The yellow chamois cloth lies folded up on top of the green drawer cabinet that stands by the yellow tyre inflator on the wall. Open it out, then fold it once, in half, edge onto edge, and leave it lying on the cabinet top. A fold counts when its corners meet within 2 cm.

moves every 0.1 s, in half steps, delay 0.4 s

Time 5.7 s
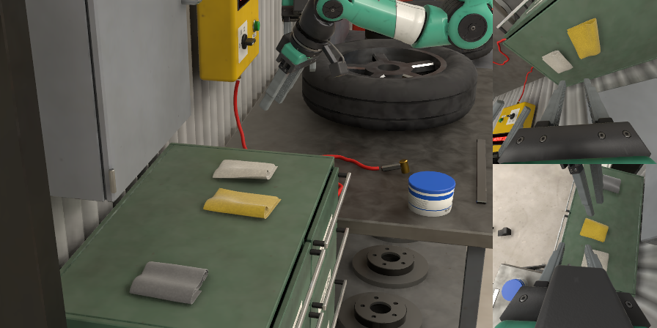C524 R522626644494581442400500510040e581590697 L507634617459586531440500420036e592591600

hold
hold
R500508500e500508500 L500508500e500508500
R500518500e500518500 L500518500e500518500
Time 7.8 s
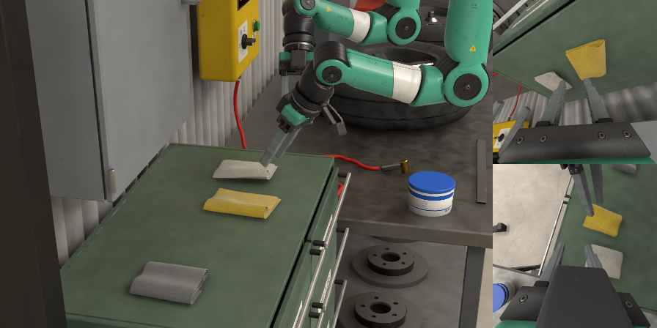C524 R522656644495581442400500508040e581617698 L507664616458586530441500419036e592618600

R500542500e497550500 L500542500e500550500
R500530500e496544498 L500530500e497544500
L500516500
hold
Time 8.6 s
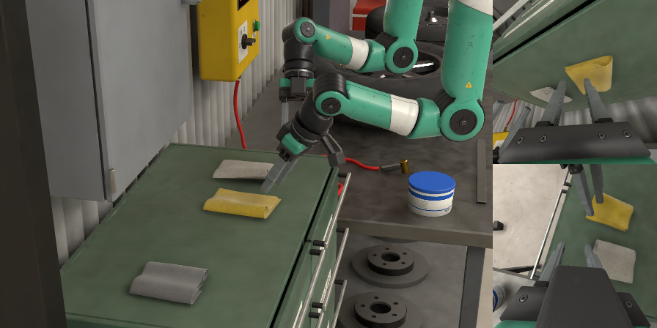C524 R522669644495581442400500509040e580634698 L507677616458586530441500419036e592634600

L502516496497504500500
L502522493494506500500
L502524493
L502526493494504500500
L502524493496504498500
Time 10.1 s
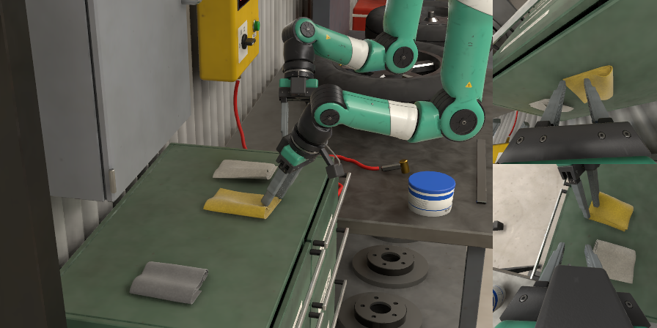C524 R522670644495581442400500508040e580634698 L508684614460587528437497422036e592634600

L501510501
hold
hold
L500510500501500499492
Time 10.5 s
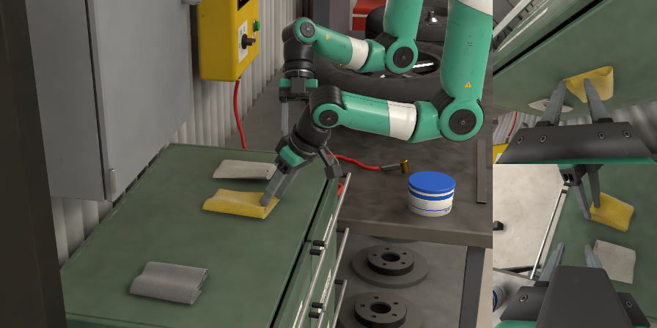C524 R522670644495581442400500508040e580634698 L507684614460587528438496422036e592634600

L499510499
L497510497500500497490
L497510497
L499510499500500497492
L497512497
L499512496501500499494
L497512494
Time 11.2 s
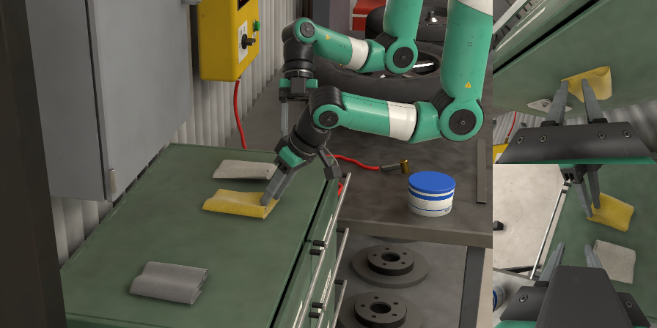C524 R522670644495581442400500508040e580634698 L506684614459587528438496422026e592634600

L497512494500500497492
L497512494
L502512496500500497497
L500512494
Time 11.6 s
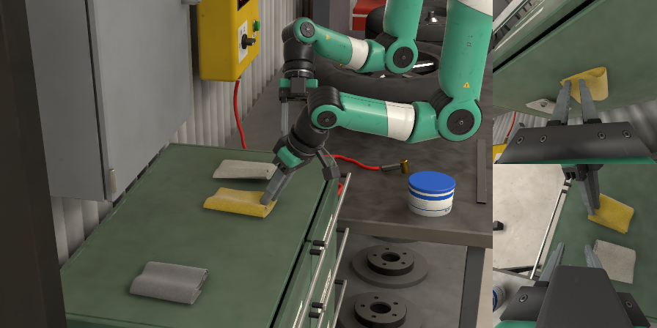C524 R522670644495581442400500508040e580634698 L506684613459587528438496422016e591634600

L500512494
L499512493
L497512494
hold
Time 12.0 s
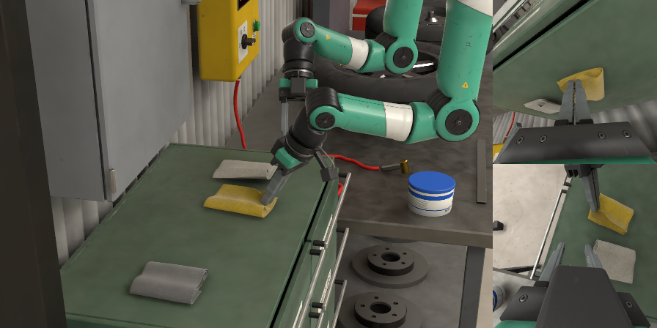C524 R522670644495581442400500508040e580634698 L505684612459587528438496422002e590634600

hold
hold
hold
hold
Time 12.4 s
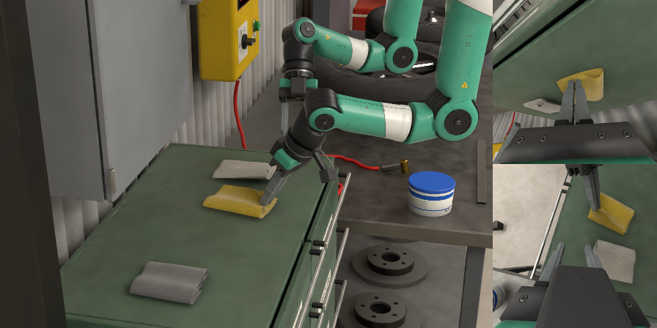C524 R522670644495581442400500508040e580634698 L504684611459587529437496422002e589634600

hold
R493500493500502500500 L501502499500496497500
R485500486500504500500 L500492497502494496500
R480502478500506500500 L500482497503492497500
R479504476 L499474496506492500500
R479504473501504499500 L499472496507494502500
R479504473501504499500 L497474494505496503500
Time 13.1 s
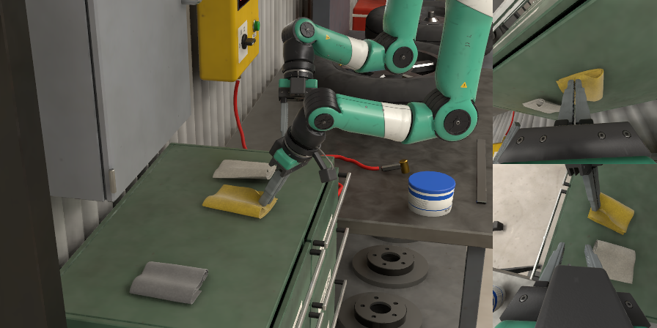C524 R521670643494581442400500509040e580634698 L504684611460587528438497421002e589634600

R479504471 L496476493504498504500
R480506469 L496476490504498504500
R481506466503502500500 L498480489505496506500
R479508465 L496480487507496507500
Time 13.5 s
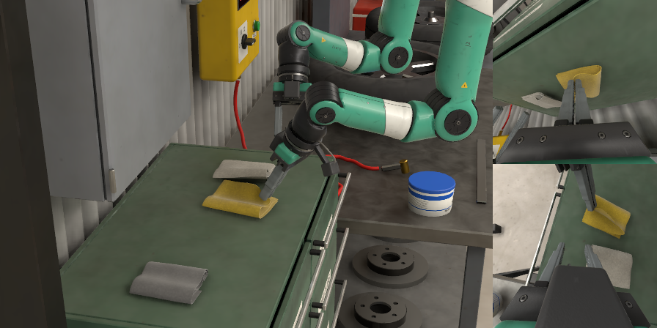C524 R518670639493581442401500512040e577633696 L504680611459586529442500419002e589634600

R479510465 L495482483507494510500
R481514464503500500500 L495482480507494510500
R481516461506500500500 L496482477508492512500
R481520458507500499500 L497484476507492510500
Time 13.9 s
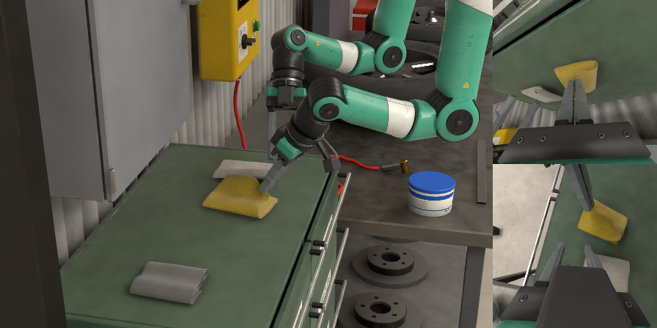C524 R514671634493582443401500513040e573632693 L504675609455584531443500418002e589634599

R481522455507500499500 L497490481505494509500
R480522454507500499500
R478524452506500500500
R481524455506500500500
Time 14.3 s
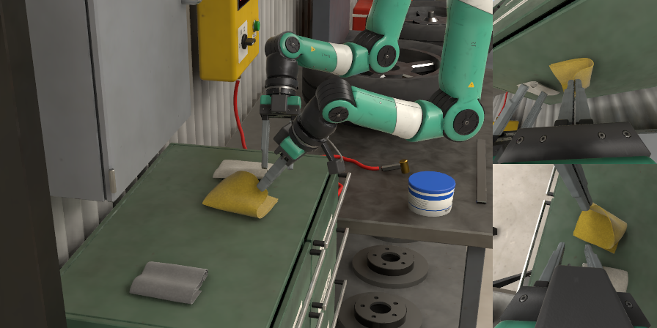C524 R511674627493583445401500513040e568631690 L503672605449579533446500416002e591634600

R488516468506500500500
R494508484
R499502496
hold
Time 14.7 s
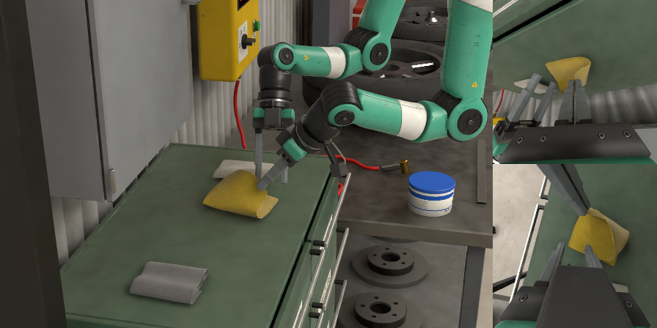C524 R507678619494586449401500513040e562628684 L503671604446577533448500415002e593634600

hold
R500508500
R500516500500500503503
R499524499
R500524497500500506500
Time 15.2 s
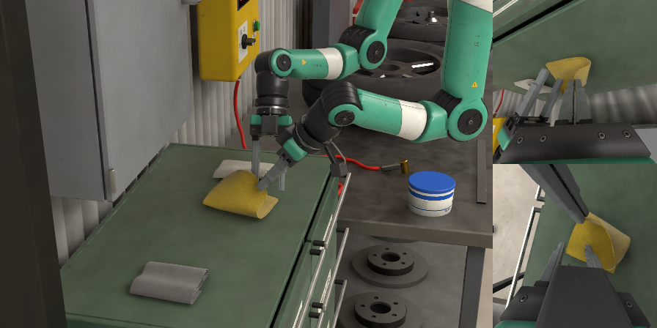C524 R506679615493587451401500513040e559626680 L503671604446577533448500415002e593634600

R500516497500502503496
hold
hold
hold
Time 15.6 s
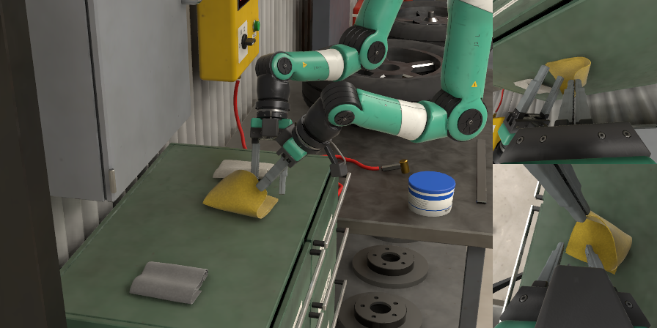C524 R506682615493587451401499513043e560626681 L503671604446577533448500415002e593634600

hold
hold
hold
R500502500
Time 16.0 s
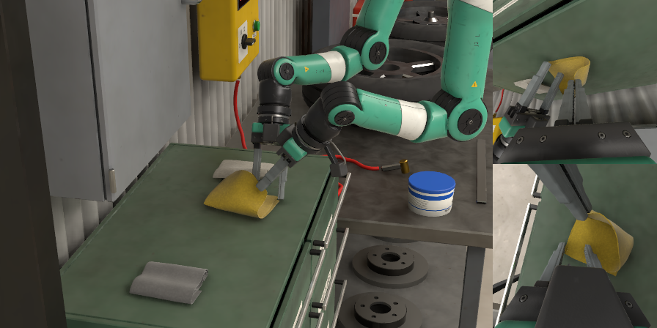C524 R506684615491587451401498514039e560626681 L503671604446577533448500415002e593634600

R500506497
R499510496
R499512493
R500514494
R503512497
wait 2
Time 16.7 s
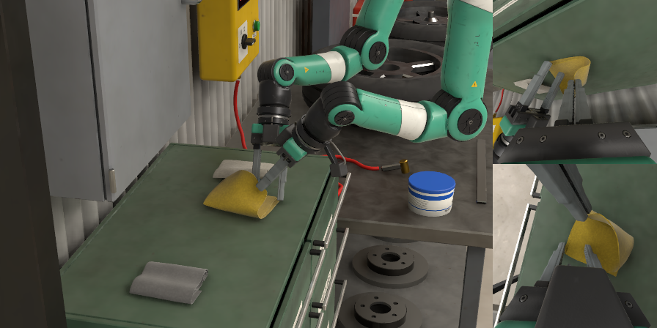C524 R506684615491586450401497514039e560626680 L503671604446577533448500415002e593634600

R504512502501498499492
R501512501
R501514501500500497490
R500514503502500496500
R500514503502500496495
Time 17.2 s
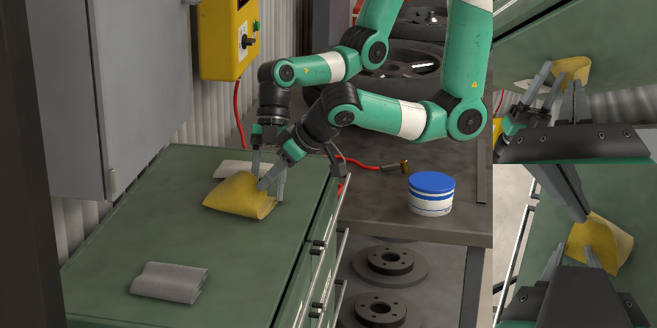C524 R505684614490586450401497514039e560626680 L502671604446577533448500415002e593634600

R497514503
R498514504503500497492
R497514503
R498514504503500497496
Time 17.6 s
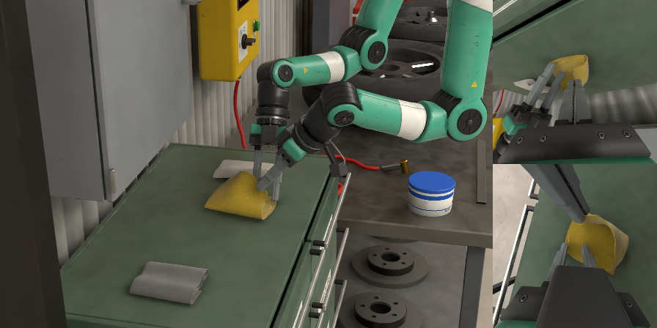C524 R505684614490586450401496514027e560626680 L502671604446577533448500415002e593634600

R498514504
R498514504501500499495
R497514505
R498514504503500497497
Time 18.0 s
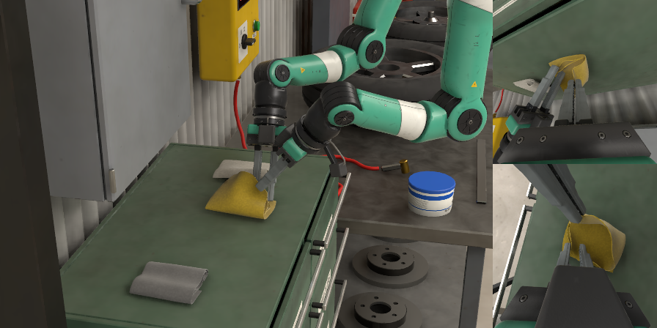C524 R503684614490586450401497514017e559625680 L502671604446577533448500415002e593634600

R497514505
R498514504
R497514505501500499500
R497514505
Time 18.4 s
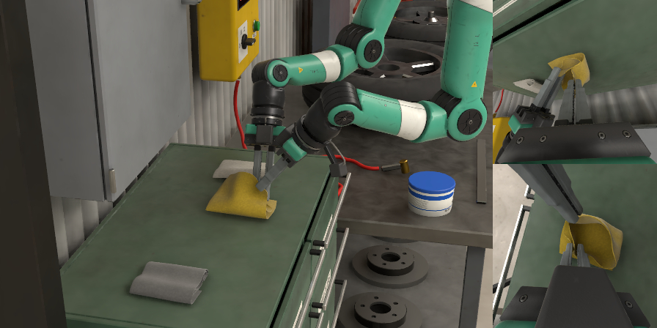C524 R502684614490586450401497514009e558625679 L503671604446577533448500415002e593634600

hold
hold
hold
hold
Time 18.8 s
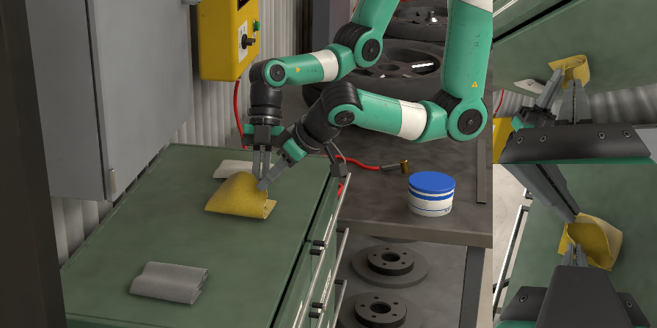C524 R501684614491586450401497514005e556624679 L503671604446577533448500415002e593634600

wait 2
R505514503503500497508
R510514505
R512512505503500495516
R514512504502500493500
R515512502502500493508
R518512502500500492500
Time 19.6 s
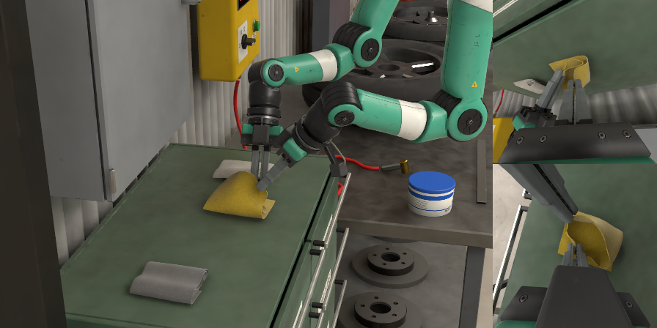C524 R501684614491586450401497514005e556624679 L503671604446577533448500415002e593634600

R518510502500500492507
R518510502
R515510502502500493500
hold
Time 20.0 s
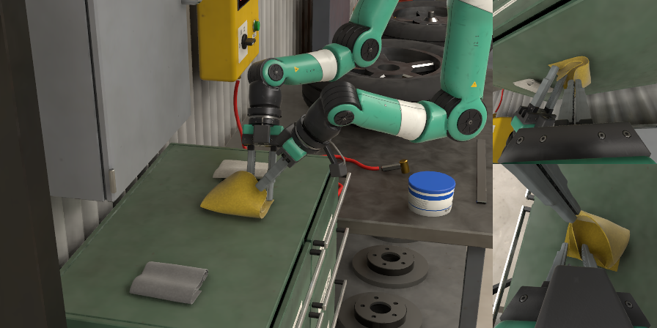C524 R502684614493586450401500514028e556624679 L502671604446577533448500415002e593634600

hold
hold
R505500503500500494500
R507500505501498486503
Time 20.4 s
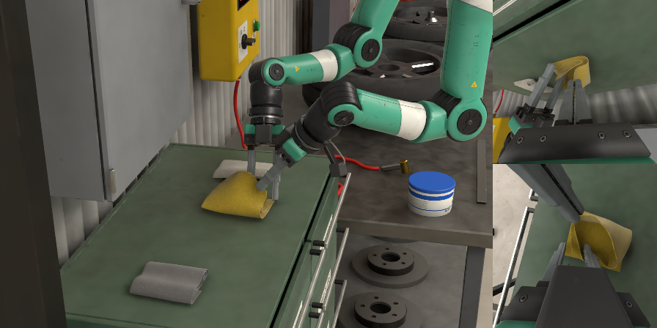C524 R504684614495586449401502514036e557624679 L502671604446577533448500415002e592634600

R505498506501498483500
R501496504499500484490
R498496504499500490500
R494496503499500493478
R492498500
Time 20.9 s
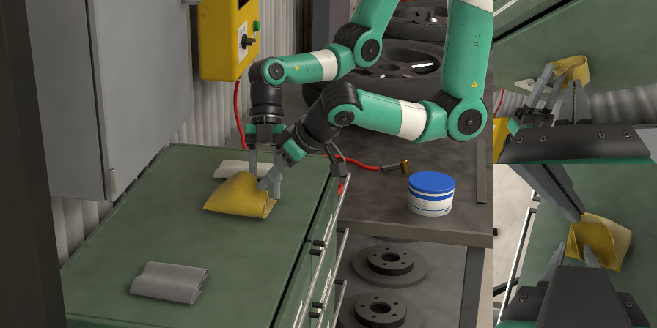C524 R505683614497586449401505514036e556624679 L503671604446577533448500415002e593634600

R490498501500500497491
R491500502500500500500
R491502502501500501495
R490502501
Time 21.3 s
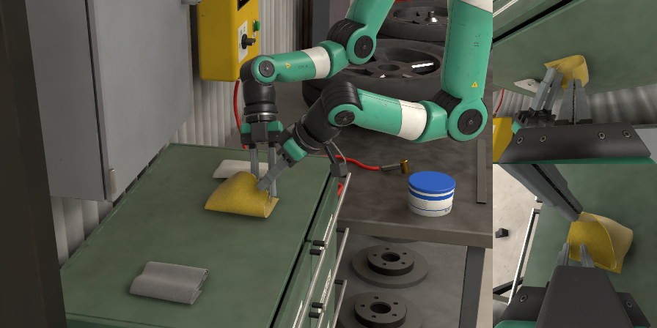C524 R505683615504586449402512513017e553622678 L503671604446577533448500415002e593634600

R490502501501500504500
R493502501
hold
hold
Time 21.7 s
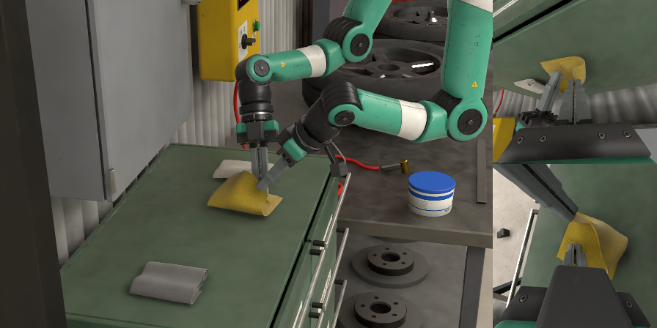C524 R503683615504586449402513513002e551621678 L503671604446577533448500415002e593634600

hold
R500500500
hold
hold
R501480501497496503500 L502486493498502504500
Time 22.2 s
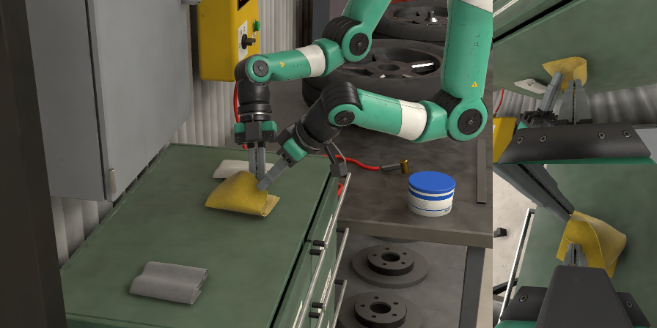C524 R502683615503586449402511513002e550620678 L503671604446577533448500415002e593634600

R504458502494494508500 L504470486495506507500
R508442503492488515500 L505460482495508510500
R510440502492484518500 L504458480494510511500
R510442502493480519500 L503460479494510511500
R508444500492478521500 L503460479494510511500
R508446500492476524500 L503460479492512512500
R510450502494474527500 L504462480492512512500
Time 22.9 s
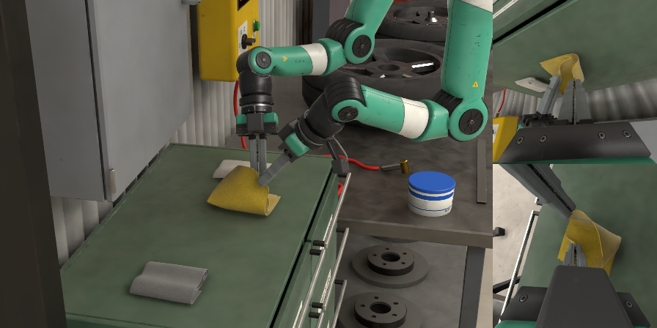C524 R502677616501585447401507510002e553622679 L503667602444576533446497416002e593634600

R510450502496470528500 L503462479492512512500
R510452502497468530500 L501462477492512512500
R510456502497466532500 L503464476491512514500
R508458503497466535500 L503464476489514512500
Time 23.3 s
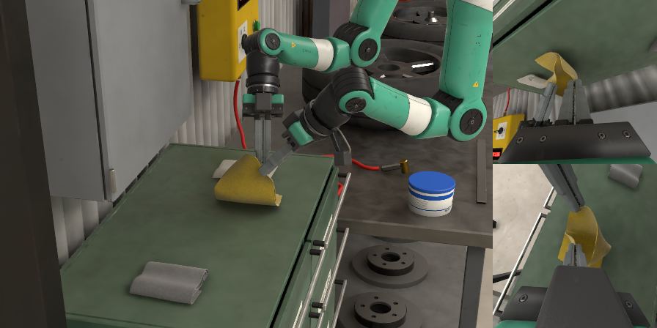C524 R504667616497582443400494497002e556625682 L504660598441574534441490420002e592634600

R510460502498464537500 L503466476488514514500
R508460500499460538500 L501464475488514514500
R508460500502456544500 L503462470486514515500
R510460502503450548500 L503460470486514515500
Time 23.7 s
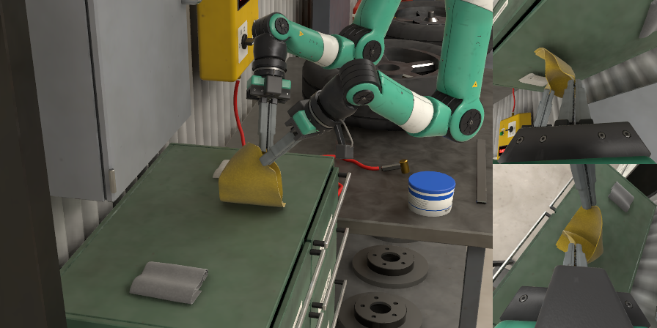C524 R505658616493580440405476480002e559626683 L504653594438571534436481425002e590634599

R511460501504446553500 L504462469485516513500
R511462501505444557500 L504462469485516513500
R511464501508442560500 L504464469484516515500
R510468502509440561500 L504466469484516515500
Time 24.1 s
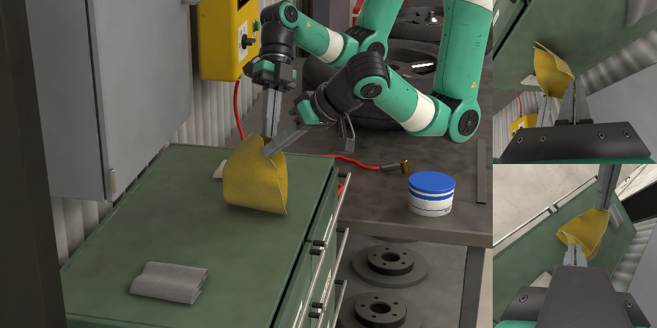C524 R507651617489577437421455459002e561627684 L505647590435568535433470433002e588634597

R508470503511438563500 L503470470484518515500
R508474503512438562500 L500474470484518515500
R507480502512440562500 L500482473482518513500
R504486502512444559500 L500488473482516513500
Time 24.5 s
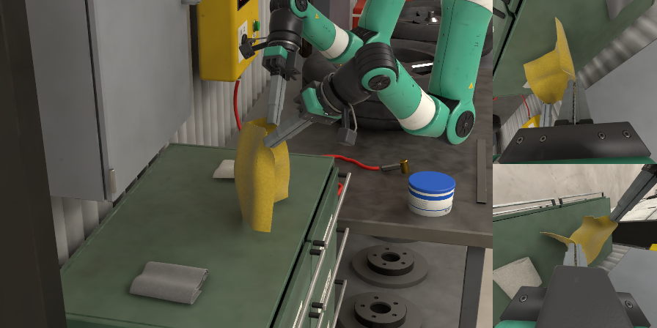C524 R509644617484575435457436436002e562628684 L506640584433565535430458443002e585633593

R503492503514446557500 L500494476482516513500
R501494504514448557500 L500498476481516512500
R501496504515448556500 L498498477481516512500
R501496504514450555500 L497498479481516512500
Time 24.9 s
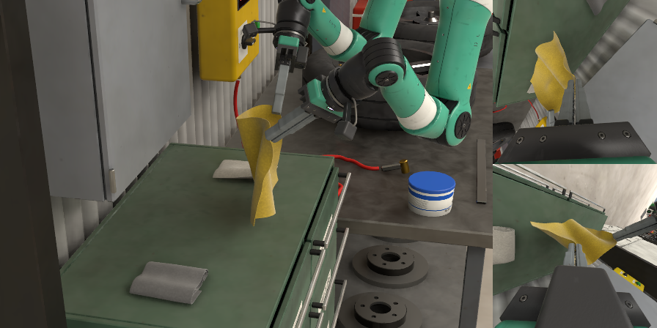C524 R510639618481572434509434425002e563628685 L506635579431563535428447455002e583632589

R501496504516450553500 L497500479481516512500
R501496504516450553500 L497500479481516512500
R500496503517450555500 L497500479481516512500
R498498504517452555500 L498500480481516512500
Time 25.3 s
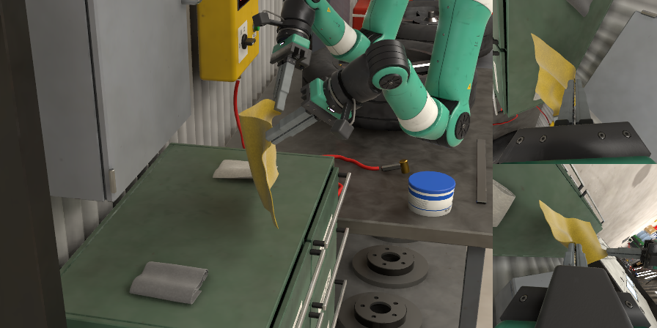C524 R511638618477570433553451431002e565629686 L506635575430562535429437469002e582632587

R500500506517452555500 L498500483480516510500
R501500507518454553500 L498502483480516510500
R500498506518454553500 L497500481480516510500
R500498506517456549500 L497500484481516512500
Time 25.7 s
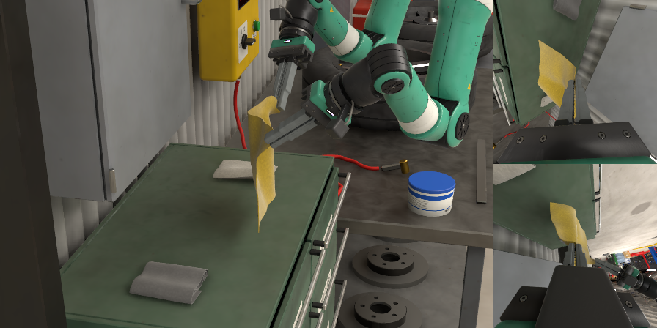C524 R511637619475569432583480448002e567630687 L506635571429561535431429484002e581631585

R500500503514468533500 L496500490485512508500
hold
hold
hold
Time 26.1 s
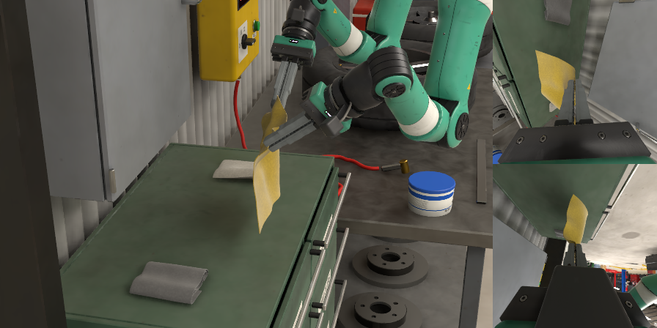C524 R511637620472567432596514474002e569631688 L505635568429561535435424499002e580631583

hold
hold
hold
hold
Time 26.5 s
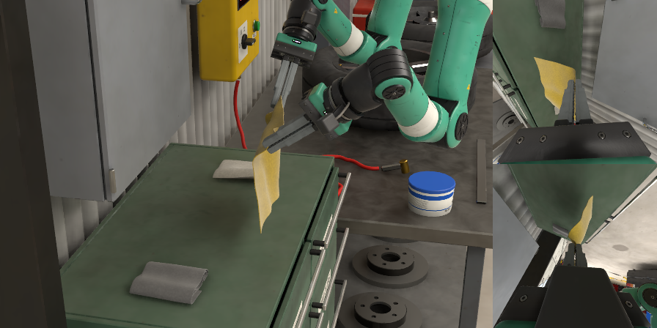C524 R511637620471567432595529489002e569631688 L505635567429560535438422508002e580631582

hold
hold
hold
hold
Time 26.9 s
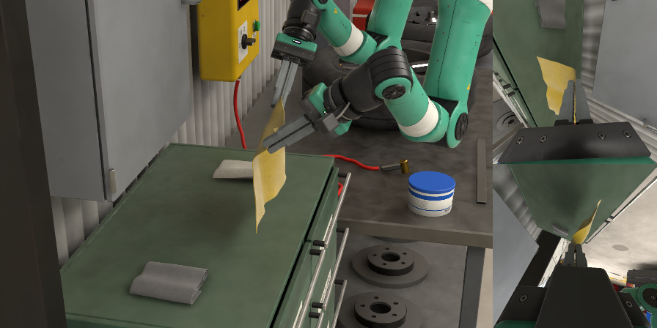C524 R511637620471567432595529489002e569631688 L505635567429560535438422508002e580631582

hold
hold
hold
hold
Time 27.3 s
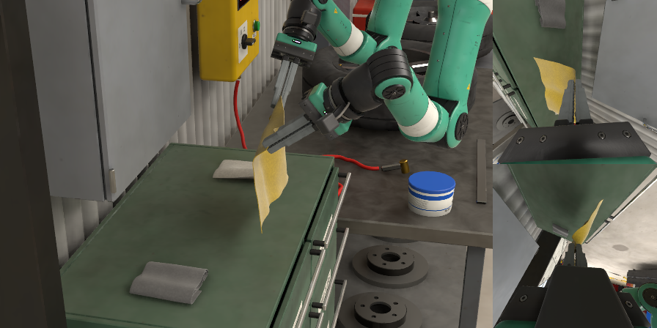C524 R511637620471567432595529489002e569631688 L505635567429560535438422508002e580631582

hold
hold
hold
hold
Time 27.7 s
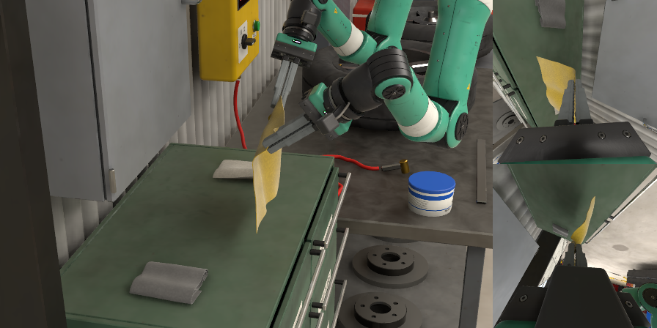C524 R511637620471567432595529488002e569631688 L505635567429560535438422508002e580631582

hold
hold
hold
hold
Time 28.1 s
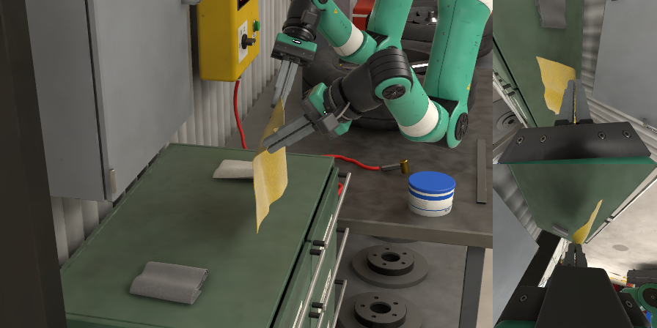C524 R511637620471567432595529488002e569631688 L505635567429560535438422508002e580631582

hold
hold
hold
hold
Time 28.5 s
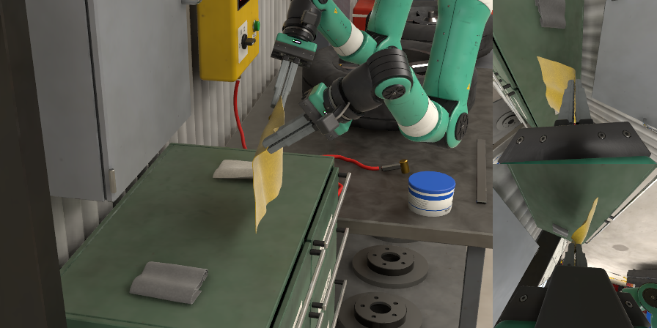C524 R511637620471567432595529488002e569631688 L505635567429560535438422508002e580631582

hold
hold
hold
hold
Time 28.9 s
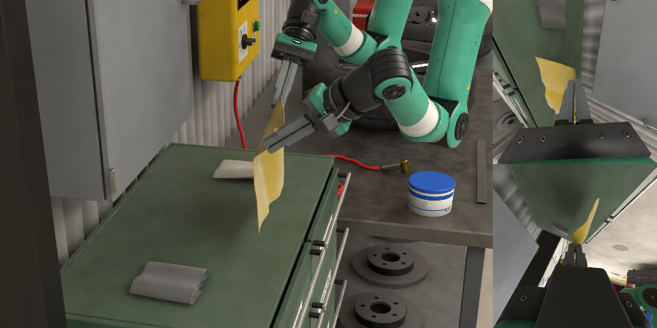C524 R511637620471567432595529488002e569631688 L505635567429560535438422508002e580631582

hold
hold
hold
hold
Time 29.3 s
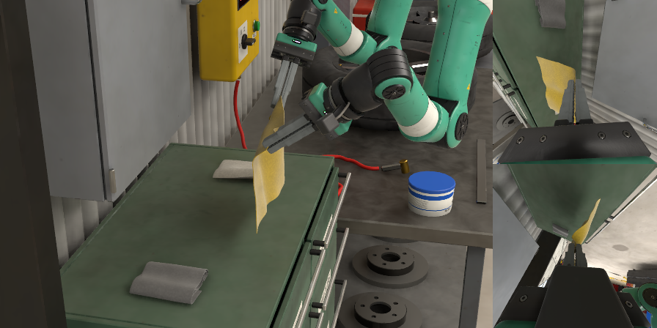C524 R511637620471567432595529488002e569631688 L505635567429560535438422508002e580631582

hold
hold
R517514498502500496500 L517514498497496497500
R530528495503502492500 L530528497495494491500
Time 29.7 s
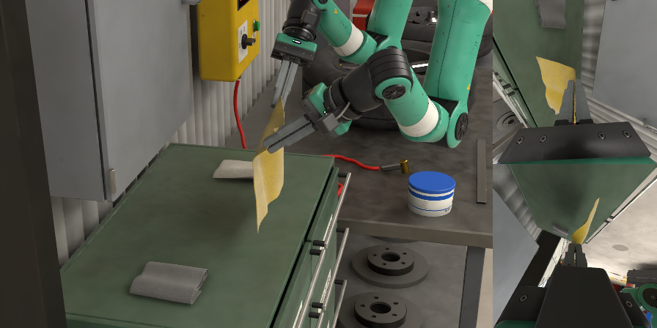C524 R511637620471567432595529488002e569631688 L505635567429560535438422508002e580631582

R537540493505502490500 L537540496492492488500
R530540495505502490500 L531540496492494488500
R520536498505500493500 L521538497492494488500
R511532498504500496500 L513538499495496488500
R500530500 L497534500496498490500
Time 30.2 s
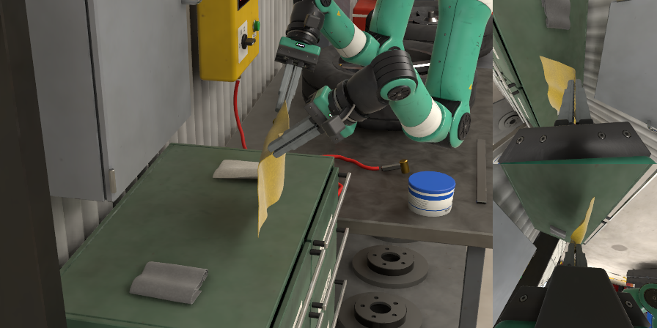C524 R514640620473569433596526488002e571631689 L508638566430563532435424507002e581631584

R487530501501500501500 L486532502499502490500
R470526505501500504500 L472528501502504490500
R460524506503500506500 L460528504505504490500
R452524506503500506500 L453528505506504492500
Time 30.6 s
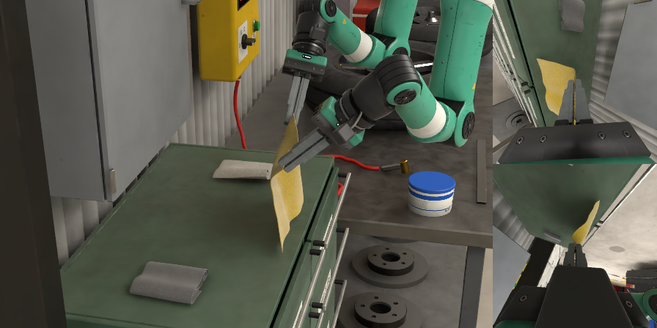C524 R517646619475572435597523488002e574632690 L511644566433569528430429508002e584632588

R449524506503502506500 L452528506506502492500
R450528507 L452530506506502495500
R453530507503504503500 L452532506506502495500
R453534507501506501500 L452536506507502496500
